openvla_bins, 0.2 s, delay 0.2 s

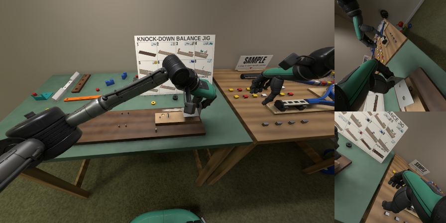R 349 -60 453, -1 69 72, -8 -72 69, 52, tips 15 13 124, 21 80 125, 4 80 125, -12 81 122, -28 83 110. L 131 -24 478, 3 43 90, -99 14 -4, 0, tips 15 -39 124, 23 -51 125, 6 -53 124, -10 -43 56, -22 -42 51. Base. Head -5 38. Camera 434, 1 -70 -72

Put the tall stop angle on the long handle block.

128 128 128 128 128 128 139 128 128 128 128 128 128 128 128 128 128 128 128 128 128 128 128 129 129 128 128 128 1 128 128 128 128 128 128 128 128 128 128 128 128 128 128 128 128 128 128 128 128
